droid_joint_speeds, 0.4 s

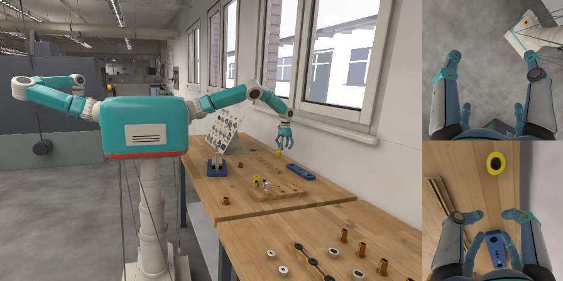R joints 60 123 -125 67 -34 53 -111, 42 -822 99, 0 -5 -100, -77 -64 3, 46, tips 0 -30 123, 30 0 123, 0 30 123, -30 0 123. L joints 67 110 -45 129 -62 94 -48, 289 402 278, 0 0 -100, 0 -100 0, 126, tips 0 73 123, 73 0 123, 0 -73 123, -73 0 123. Torso joints 498. Base. Camera -1304 -83 529, 95 -19 -26, -19 -98 1

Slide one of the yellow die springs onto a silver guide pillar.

[0.00, 0.00, -0.01, -0.01, 0.01, 0.01, -0.02, 0.64, 0.000, 0.000, 0.000, 0.000, 0.000, 0.000, 0.000, 0.000, 0.000, 0.000, 0.000, 0.000, 0.00, -0.02, 0.01, 0.00, 0.00, 0.01, 0.02, 0.00, 0.000, 0.000, 0.000, 0.000, 0.000, 0.000, 0.000, 0.000, 0.000, 0.000, 0.000, 0.000, 0.000, 0.078, -0.004, 0.206]
